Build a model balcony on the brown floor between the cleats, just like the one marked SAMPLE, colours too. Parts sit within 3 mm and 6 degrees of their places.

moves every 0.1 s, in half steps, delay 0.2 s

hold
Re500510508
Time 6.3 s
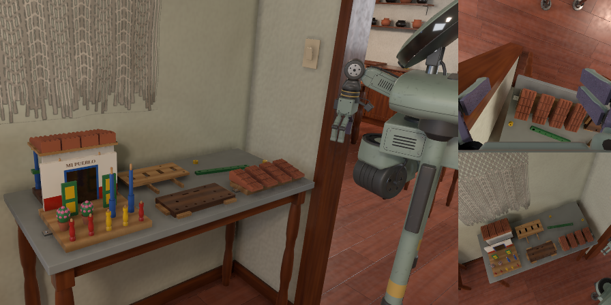C519 R614596592500600500446500416120e691570560

Re496526522
hold
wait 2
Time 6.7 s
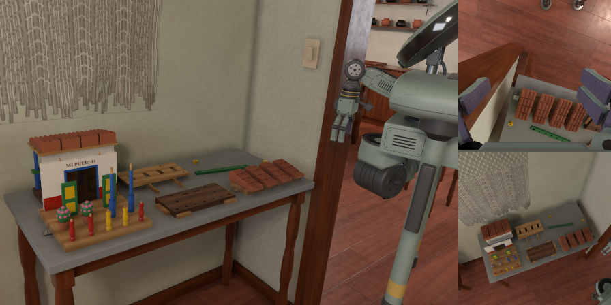C519 R614596592500600500446500416120e690572562

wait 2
B503503500
B509509501
B517517502
B525524503
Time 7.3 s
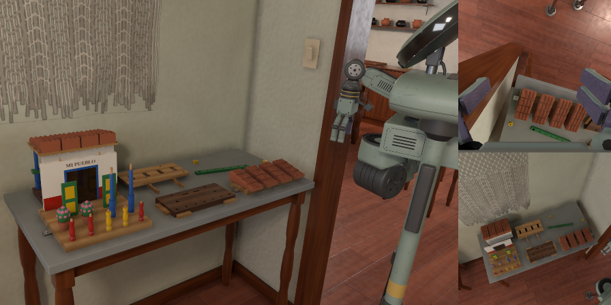C519 R613596592500600500446500416120e690573562

B531530503
B536535504
B540538504
B543541504
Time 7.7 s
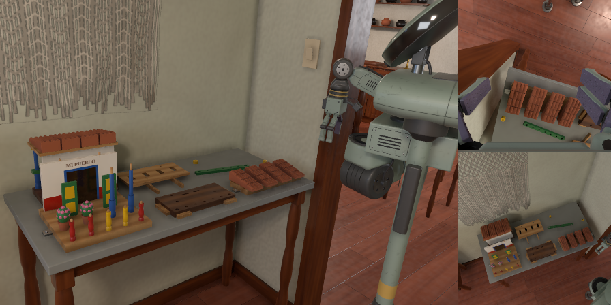C519 R603596589500600500447500415120e677573560

B544543504
B543543505
B541541505
B539538504
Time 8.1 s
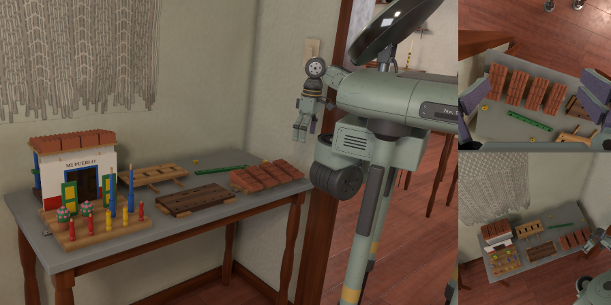C519 R575597583500600500448500415120e653573555

B535534503
B530529503
B524523503
B517516502
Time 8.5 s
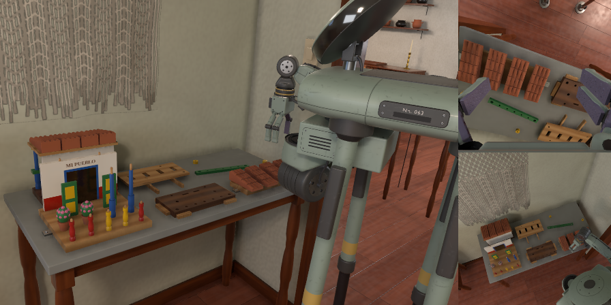C519 R552596577500600500449500414120e630573550

B509508501
hold
hold
hold
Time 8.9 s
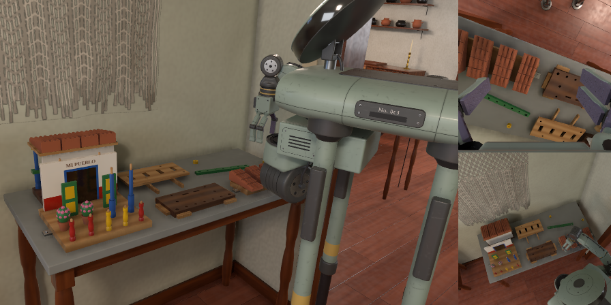C519 R541597574500600500450500414120e619573548

hold
hold
R479500502500500500460e490474499
R453500505502502501460e477450501
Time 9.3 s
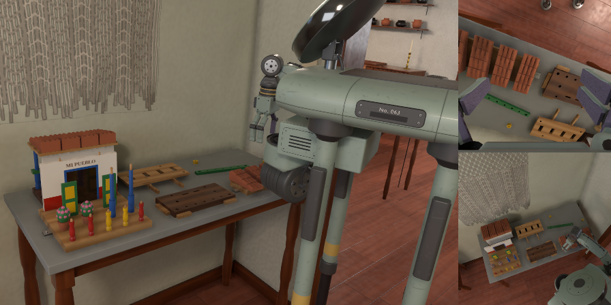C519 R541596574500600500450500414120e619573548

R422500510501504502460e455450526
R402500512503506505460e438472554
R388502512503506505460e423480567
R381504512505506506460e415484568
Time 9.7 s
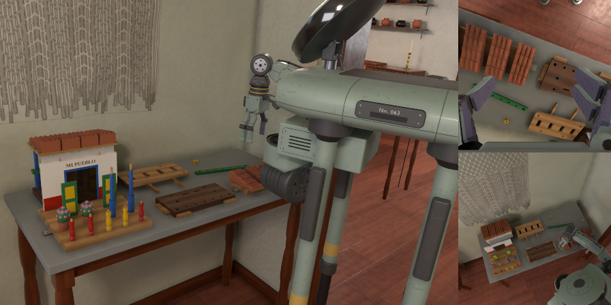C519 R530596576499600500448500415104e614566550

R381506512505506506460e408494568
R382508517505508506460e404508569
R385510522505508506460e403508558
R383510527504506507467e403498546
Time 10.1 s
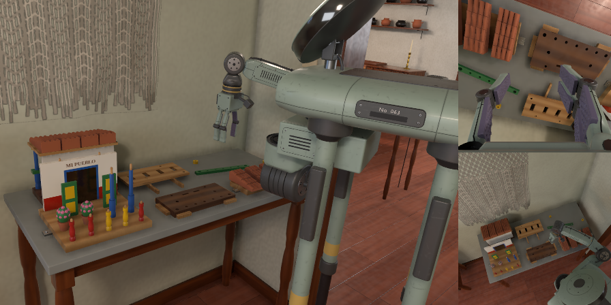C519 R506597578497600503444500417068e596562564

R388512539504506507500e406494534
R395512550505506506500e410496527
R398512561505508506500e411502525
R402510569505508506500e412506521
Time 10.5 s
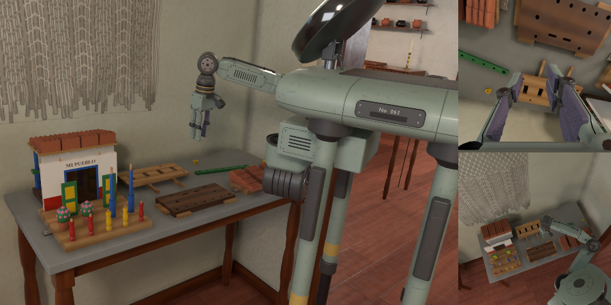C519 R483600585494600505440500420032e576562574

R414512570505506506500e420510516
R423510569505504506500e428512512
R444508554505504506500e448510507
R464504535e465506504
